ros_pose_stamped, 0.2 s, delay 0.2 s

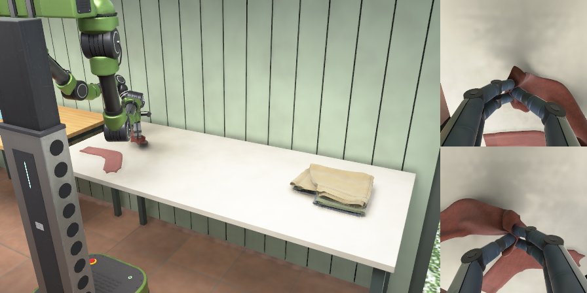R 494 22 95, 0 0 -100, -67 -74 0, 0, tips 0 -6 142, 12 7 144, -12 8 144. L 658 212 94, 0 0 -100, -8 -100 0, 0, tips 0 6 141, 12 -7 144, -12 -7 144. Base. Camera -1003 -1319 856, 80 45 -39, 48 -88 -2
right_pose: {position: {x: 0.4945, y: 0.0220, z: 0.0946}, orientation: {x: -0.933, y: 0.359, z: 0.002, w: 0.000}}
right_gripper: {position: 0.0000}
right_thumb: {thumb_x: 0.0000, thumb_y: -0.0060, thumb_z: 0.1418}
right_index: {index_x: 0.0115, index_y: 0.0070, index_z: 0.1439}
right_middle: {middle_x: -0.0115, middle_y: 0.0078, middle_z: 0.1443}
left_pose: {position: {x: 0.6579, y: 0.2116, z: 0.0944}, orientation: {x: 0.999, y: -0.038, z: -0.002, w: 0.002}}
left_gripper: {position: 0.0000}
left_thumb: {thumb_x: 0.0000, thumb_y: 0.0055, thumb_z: 0.1414}
left_index: {index_x: 0.0115, index_y: -0.0071, index_z: 0.1440}
left_middle: {middle_x: -0.0115, middle_y: -0.0065, middle_z: 0.1437}
base: {forward: 0.0000, left: 0.0000, turn_left: 0.000}

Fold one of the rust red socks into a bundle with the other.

right_pose: {position: {x: 0.4944, y: 0.0222, z: 0.1329}, orientation: {x: -0.933, y: 0.359, z: 0.002, w: 0.001}}
right_thumb: {thumb_x: 0.0000, thumb_y: 0.0119, thumb_z: 0.1319}
right_index: {index_x: 0.0115, index_y: -0.0070, index_z: 0.1379}
right_middle: {middle_x: -0.0115, middle_y: -0.0072, middle_z: 0.1380}
left_pose: {position: {x: 0.6578, y: 0.2116, z: 0.1329}, orientation: {x: 0.999, y: -0.038, z: -0.002, w: 0.002}}
left_thumb: {thumb_x: 0.0000, thumb_y: -0.0101, thumb_z: 0.1329}
left_index: {index_x: 0.0115, index_y: 0.0062, index_z: 0.1376}
left_middle: {middle_x: -0.0115, middle_y: 0.0064, middle_z: 0.1376}
base: {forward: 0.0000, left: -0.0001, turn_left: 0.000}
